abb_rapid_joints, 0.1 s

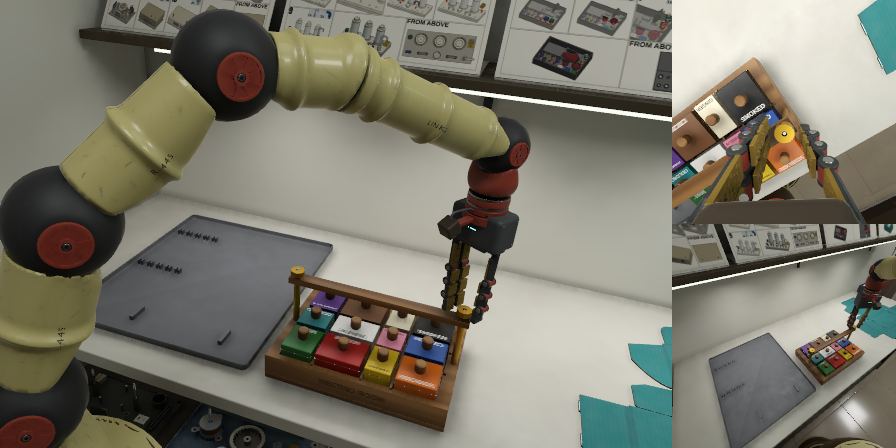R joints 19 18 20 74 1 67 -12, 641 -203 1040, 0 1 -100, -12 -99 -1, 37. Torso joints 146. Base. Camera -55 -549 1545, 65 61 -45, 71 -70 6
MoveAbsJ [18.7,18.0,20.2,74.1,0.7,67.5,-12.3], vmax, fine, tool0;
g_MoveTo 37.3;
Set_torso [145.7];
Set_base [0.0,0.0,0.0];

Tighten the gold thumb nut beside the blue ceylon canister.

MoveAbsJ [18.7,18.3,20.2,73.9,0.6,67.7,-29.2], vmax, fine, tool0;
